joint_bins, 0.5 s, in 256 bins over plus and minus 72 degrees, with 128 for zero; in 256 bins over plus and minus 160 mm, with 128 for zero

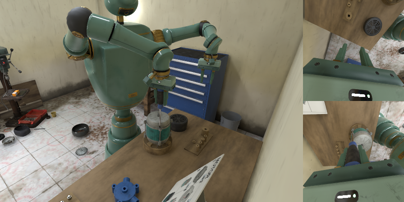R joints 122 11 -122 94 143 -73 149, 438 -22 310, -4 8 -100, -88 -47 0, 29. L joints 128 68 -125 118 129 -98 16, 391 337 312, 0 0 -100, -86 -50 0, 40. Torso joints 414. Base. Camera 971 -456 676, -72 52 -47, 58 82 1

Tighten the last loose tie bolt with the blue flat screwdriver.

109 130 152 120 123 92 35 44 128 128 128 128 128 128 128 92 128 128 128 128
